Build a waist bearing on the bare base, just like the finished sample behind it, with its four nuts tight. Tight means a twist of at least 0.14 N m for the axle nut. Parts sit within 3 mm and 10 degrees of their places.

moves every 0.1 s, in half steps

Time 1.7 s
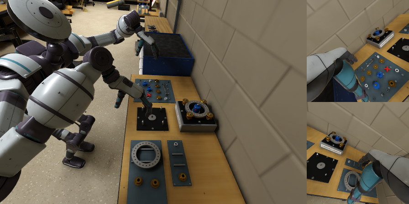C542 R490623372499600500598501483119t521486652i530630654m506630655e403613290 L501624515500600500401500517119t522514652i530370654m506370654e429627607

hold
R500496500 L500496500
R500486500e504500502 L500486500e504498496
R498474500e506494506 L498474500e506492492
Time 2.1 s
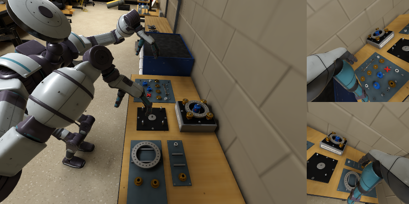C542 R490621372499600500598501482119t521486652i530630654m506630655e403613290 L502622515500600500401500517119t522514652i530370654m506370654e429627607

R498462500e506482506 L498462500e509482490
R498454500e506474506 L498456500e511476491
R500444502e510468509 L500446500e515476487
R500444502500500498500e506464508 L500446500500500498500e513470487
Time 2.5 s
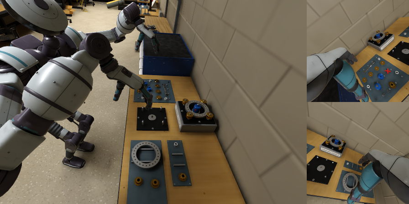C542 R489610372500600500598500483119t521486652i530630654m506630655e404608292 L501612515500600500401500517119t522514652i530370654m506370654e432622605

R500454500e502464506 L500452500e507468490
R500458498e500464504 L500456500e504466494
R500462500e502466504 L500462500e502470494
R500462500e502466504 L500462500e502470494
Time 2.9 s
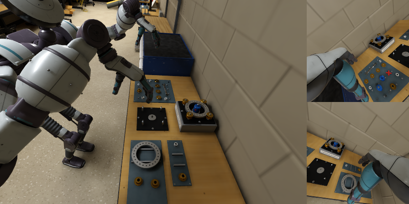C542 R489602372500600500598500482119t521486652i530630654m506630655e405601293 L501603515501600500401501517119t522514652i530370654m506370654e433616603

R500460500e500464504 L500460500e502466494
R500458500e500462504 L500458500e502464494
R500462500e498464504 L500460500e500466496
R500458500e498460504 L500458500e500462496
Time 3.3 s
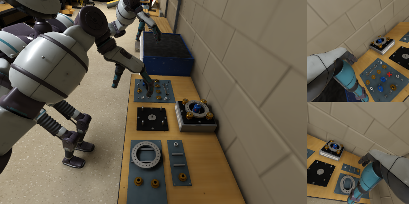C542 R489593372500600500598500483119t521486652i530630654m506630655e404593294 L501595515501600500401501517119t522514652i530370654m506370654e433609602

R500458500e498460504 L500460500e500464496
R500458500e498462504 L500458500e500466494
R500456500e496458504 L500456500e498462496
R500454500e494454504 L500454500e496456496
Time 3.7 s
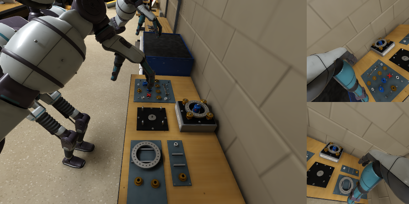C542 R489584372500600500598500482119t521486652i530630654m506630655e404585295 L501586515501600500401501517119t522514652i530370654m506370654e433601601

R500454500e494452504 L500452500e496456496
R500454500e494452506 L500454500e496458496
R500460500e492456506 L500460500e494460496
R502472500e488460503 L502472500e488464499
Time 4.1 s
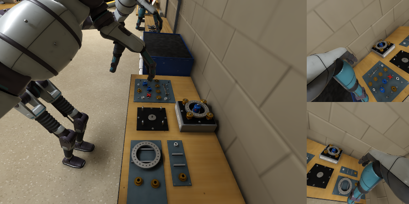C542 R489575372500600500598500483119t521486652i530630654m506630655e402575295 L501577515501600500401501517119t522514652i530370654m506370654e432592600

R502486500e490474503 Le490478497
R502500500500500502500 L502498500500500502500
L500506498
hold
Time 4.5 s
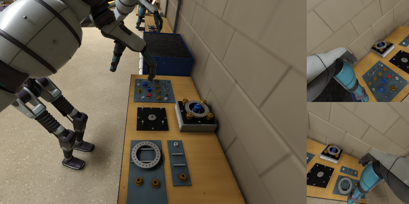C542 R490575372499600500598501483119t521486652i530630654m506630655e401573296 L501577515499600500401499517119t522514652i530370654m506370654e431590600

hold
R498496500
hold
B502496504
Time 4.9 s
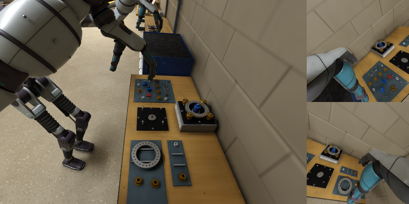C542 R489575372499600500598501483119t521486652i530630654m506630655e401572296 L501576515500600500401500517119t522514652i530370654m506370654e431590600

L502498500 B507490510
B513483517
B517476523
B521471529
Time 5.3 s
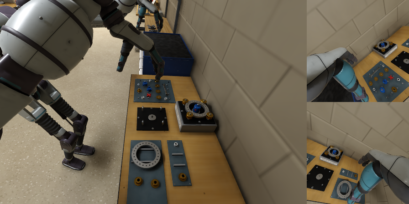C542 R498575372499600500599501488119t521486652i530630654m506630655e411572292 L502576515500600500401500512119t522514652i530370654m506370654e428590597

B524468533
B526466535
B525465535
B524467533
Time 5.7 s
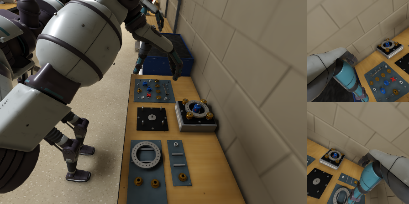C542 R513575373499600500600501498119t521486652i530630654m506630655e435572285 L504576515500600500400500502119t522514652i530370654m506370654e422590590

B522470530
B519475526
B514480520
B509487513
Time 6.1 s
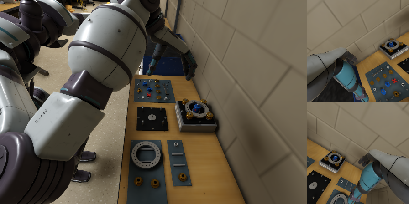C542 R525575374499600500600501505119t521486652i530630654m506630655e453572281 L505576515500600500400500495119t522514652i530370654m506370654e418590584

B504494506
hold
hold
hold
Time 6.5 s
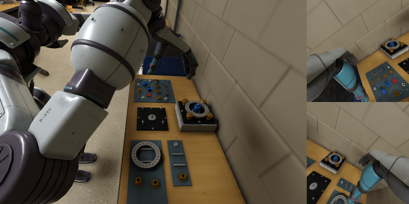C542 R525575375499600500600501505119t521486652i530630654m506630655e456572280 L504576516500600500400500494119t522514652i530370654m506370654e417590583

hold
hold
hold
hold
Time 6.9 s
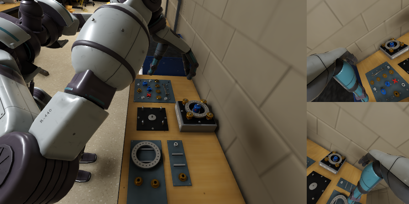C542 R525575374499600500600501505119t521486652i530630654m506630655e456572280 L505576516500600500400500494119t522514652i530370654m506370654e417590583

hold
hold
R500502502
R500504506504500502500
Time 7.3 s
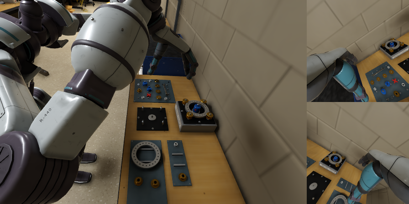C542 R525575375499600500600501505119t521486652i530630654m506630655e456572280 L504576516500600500400500494119t522514652i530370654m506370654e417590583

R497508512508500504500
R495510520514500507500
R492514528517500509500
R490518535521500511500e498514498
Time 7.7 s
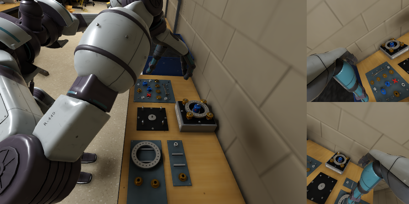C542 R523577380494599510600506505119t521486652i530630654m506630655e456575281 L504576516500600500400500494119t522514652i530370654m506370654e417590583

R490520541527500516500e498512500
R485520547533500520500e496518498
R481516553537502522500e498524500
R479516557540504526500e498530502
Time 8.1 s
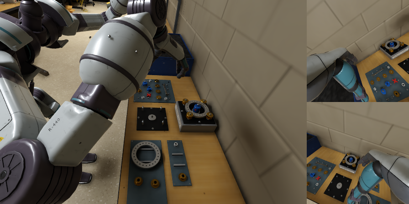C542 R519581391480593532598518507119t521486652i530630654m506630655e456578281 L505576516500600500400500494119t522514652i530370654m506370654e417590583

R476512561544506531500e496532500
R474504563550508535500e494534500
R472498564552510541500e494538500
R474486563555512547500e492540500
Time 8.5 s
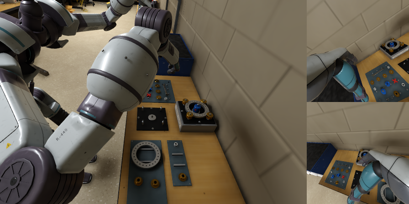C542 R513580406462569562591540512119t521486652i530630654m506630655e456585281 L505576516500600500400500494119t522514652i530370654m506370654e417590583

R476478559557514551500e490542501
R483468553559516558500e488546499
R489460545560518564500e486548499
R500452534562520572500e484550499
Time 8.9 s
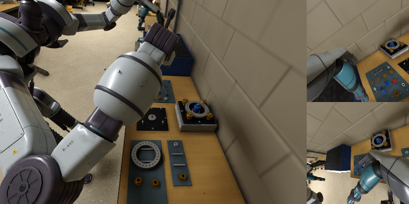C542 R509571417452519586570567524119t521486652i530630654m506630654e454593282 L504576516500600500400500494119t522514652i530370654m506370654e417590583

R515446521561522578500e482550499
R530444508561522584500e480552499
R544446495563522588500e478554501
R559452479563522592500e476554501
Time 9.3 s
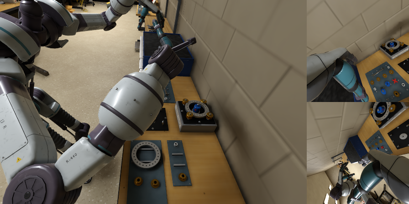C542 R517557418474457587529582549119t521486652i530630654m506630654e451603282 L505576516500600500400500494119t522514652i530370654m506370654e417590583

R570464468562522598500e472552498
R577480458562520602500e468550496
R575498454560520600500e464542492
R569518456554518597500e463536488
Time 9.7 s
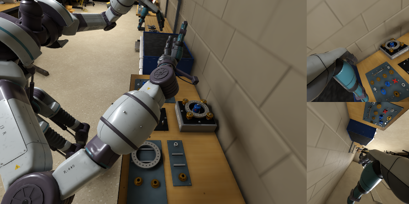C542 R535553409529426561487560579119t521486652i530630654m506630654e445612281 L505576516500600500400500494119t522514652i530370654m506370654e417590583

R561538460550518595500e463530486
R557556457549518593500e463526486
R551578457547518593500
R545598459544518595500
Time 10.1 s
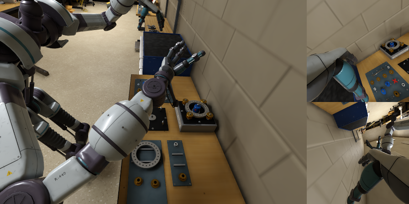C542 R548566399579447532472515595119t521486652i530630654m506630654e438617278 L505576516500600500400500494119t522514652i530370654m506370654e417590583

R534614460542518595500
R522626463541518593500
R508636464539520590500
R496638462537522588500
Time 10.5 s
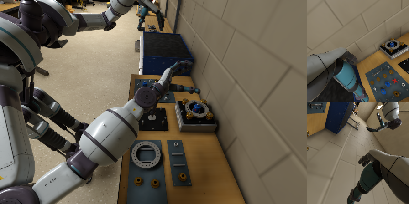C542 R553595391599502511490473596119t521486652i530630654m506630654e431620275 L505576516500600500400500494119t522514652i530370654m506370654e417590583

R489638451535524584500
R486630437531528580500e463506484
R485620423529532578500e463502484
R481608415528534574500e465498482
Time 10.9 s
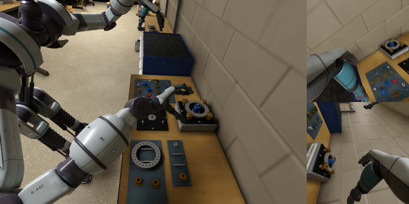C542 R549623376584554498530457585119t521486652i530630654m506630654e423622272 L505576516500600500400500494119t522514652i530370654m506370654e417590583

R477596410526536570500e465496482
R469588412522536563500e467496484
R465572418521534559500e469494484
R458566427517532555500e473494486
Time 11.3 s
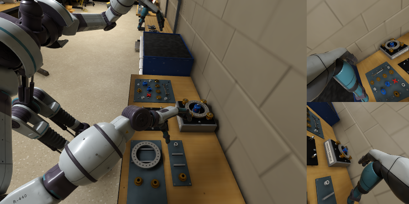C542 R541642359551586493567466566119t521486652i530630654m506630654e415621268 L505576516500600500400500494119t522514652i530370654m506370654e417590583

R456556437515530551500e477494489
R453548447513526545500e477494489
R453540453512524541500e479494489
R456532461510520535500e483494491
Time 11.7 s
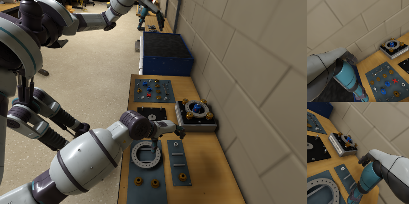C542 R529652348521598496585484550119t521486652i530630654m506630654e410620266 L505576516500600500400500494119t522514652i530370654m506370654e417590583

R462522468508518531500e486494493
R467518474506514526500e490496495
R473514480505512522500e492496496
R479510487503508516500e494498496
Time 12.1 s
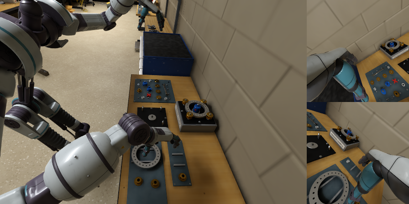C542 R522656343504600499591497540119t521486652i530630654m506630654e407619264 L505576516500600500400500494119t522514652i530370654m506370654e417590583

R485506491501506510500e496498498
R490504495502504506500
hold
hold
hold
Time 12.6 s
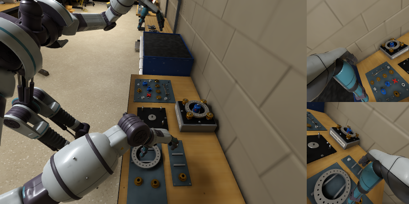C542 R520657342500600500592500538119t521486652i530630654m506630654e406618264 L505576516500600500400500494119t522514652i530370654m506370654e417590583

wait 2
Li501500500m501500500
Li503500500m502500500
Lm503500500
Li503500500
hold
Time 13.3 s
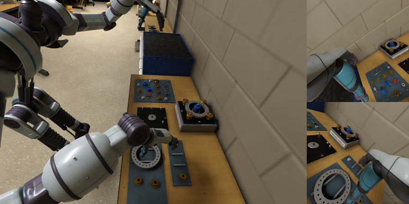C542 R520657342500600500592500538119t521486652i530630654m506630654e406618264 L505576516500600500400500494119t522514652i533371654m509370654e417590583

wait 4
Ri501500500m501500500
Ri503500500m502500500
Rm503500500
Ri503500500
hold
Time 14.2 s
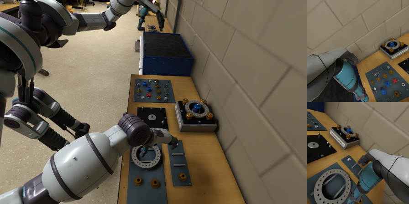C542 R520657342500600500592500538119t521486652i533629654m509630654e406618264 L505576516500600500400500494119t522514652i534371654m509370654e417590583

hold
hold
R498502496i500497501m500499500 L500510494500504500500i500503501m500501500
R496504494t500504501i500493501m500496500 L499524488500508500500t500496501i500507501m500504500
R491508487500502500500t500507501i500490501m500492500 L497548478500516500500t500493501i500510501m500508500
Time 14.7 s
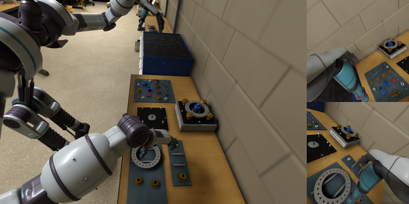C542 R520657342500600500592500538117t522488652i534624655m509628654e405618263 L504579514500600500400500498117t522512652i534376655m509372654e416591583

R485512483500504500500t500510501i500489500m500490500 L496568468500524500500t500490501i500511500m500510500
R479516475500508500500t500510500i500490499m500489500 L495590458500532500500t500490500i500510499m500511500
R474520468500510502500t500511500i500490500m500489500 L495604452498536500500t500489500i500510500m500511500
R468526462500510502500t500511500i500490500m500489500 L493612447498538500500t500489500i500510500m500511500
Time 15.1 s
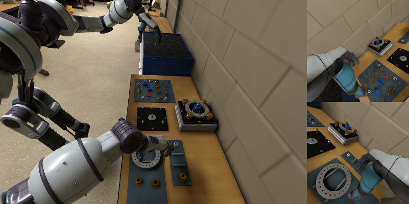C542 R515661336499600500594500533091t522502653i534611655m509614654e400614260 L503599505499600500402499521090t522499653i534389655m509386654e410597584

R464530458500512500500t500511500i500489500m500489500 L495612446498540500500t500489500i500511500m500511500
R461534454500512500500t500511500i500489500m500489500 L495612446498540500500t500489500i500511500m500511500
R461534452498512502500t500511500i500489500m500489500 L495612446498540500500t500489500i500511500m500511500
R463532454498512502500t500511500i500489500m500489500 L493614447498540498500t500489500i500511500m500511500
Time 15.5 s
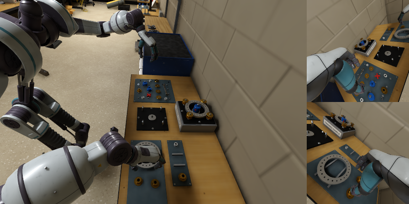C542 R507668326499600500597501525064t522515653i534597655m509601654e390602254 L502622494499600500412499548064t522485653i534403655m509399654e405607583

R466530458500512502500t500511500i500495500m500489500 L495612448498538498500t500489500i500511500m500511500
R472524466500510500500t500508500i500496500m500495500 L495612448500538500500t500491500i500505500m500511500
R478522473500508500500t500502500m500496500 L495612448500540500500t500491500i500504500m500505500
R487520483t500502500 L495614448498540500500t500498500i500502500m500505500
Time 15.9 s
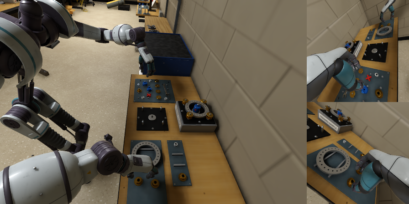C542 R502672320499600500598501518049t522523653i534592655m509593654e386588251 L501645483500600500429500571043t522474653i534411655m509410654e405617579

R494518492t500508499i500495499m500494499 L495612448498538500500t500497500m500502500
R498516498t499500500i500499500m500499500 L495608448500536500500t500498500i500502500e514548471
R500512500t500504500i500498500m500498500 L495602450500536500500t501484497i499508498m500507498
Rt500497500i500502500m500502500 L496586460498530500500t500499500i500501500m501500500
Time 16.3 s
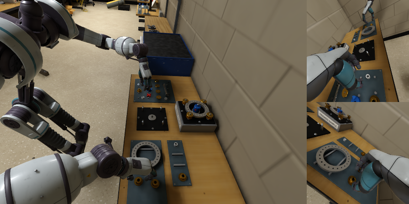C542 R501675320499600500598501518043t521526653i534589654m509590654e385589251 L500667473499600500450499587030t522466652i533417654m509415654e407628572

Rt500499500 L498568472498522498500t499501500i500498500m500499500
Ri500502500 L499544486
L498528494500504500500
L500512500
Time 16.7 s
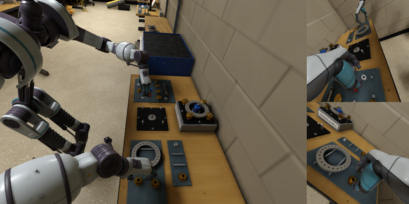C542 R501675320499600500598501518046t521525653i534591654m509591654e385589251 L499676470500600500457500590038t521471653i534413654m509413654e408633569

hold
hold
hold
R498510500 L498510500
R498520500 L496520498
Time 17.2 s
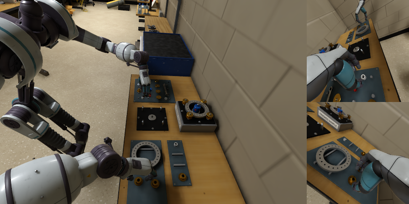C542 R501677319499600500598501518046t521525653i534591654m509591654e385590251 L499677470500600500457500590038t521471653i534412654m509412654e407633569

R498530498500502502500 L496532498
R498532498 L498534498
R498532500 L498534500
R500524502 L500526500
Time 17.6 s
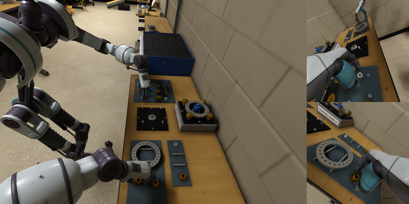C542 R501683319498600500598502517046t521525653i534591654m509591654e384597252 L499684470500600500457500590038t521471653i534412654m509412654e406635568

R502514500 L500516500
R500508500 L500510500
hold
hold
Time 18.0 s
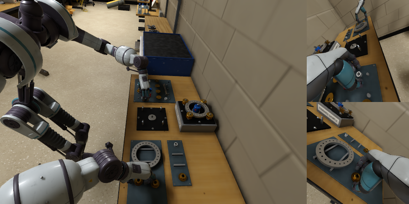C542 R501684319498600500598502518046t521525653i534591654m509591654e384599253 L499686470500600500457500590038t521471653i534412654m509412654e405636568

hold
Lt500499500i500501500m500501500
Lt500496500i500504500m500504500
hold
Lt500496500i500504500m500504500
Lt500497500i500504500m500504500
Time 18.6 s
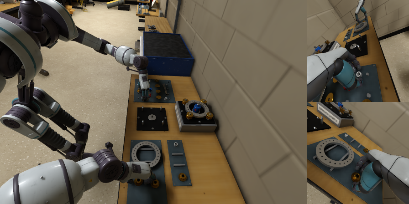C542 R501684319498600500598502518046t521525653i534591654m509591654e384599253 L499686470500600500457500590030t521467653i533416654m509416654e405636568

Lt500497500i500504500m500504500
Lt500497500i500504500m500504500
Lt500497500i500504500m500504500
Lt500497500i500504500m500504500
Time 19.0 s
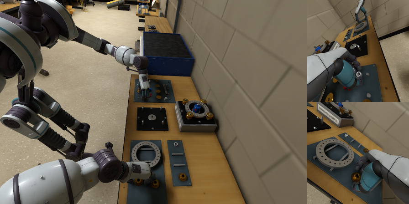C542 R501684319498600500598502518046t521525653i534591654m509591654e384599253 L499686470500600500457500590022t521464653i533421654m509421654e405636568

Lt500497500i500504500m500504500
Lt500496500i500504500m500504500
Li500504500m500504500
Lt500496500i500504500m500504500
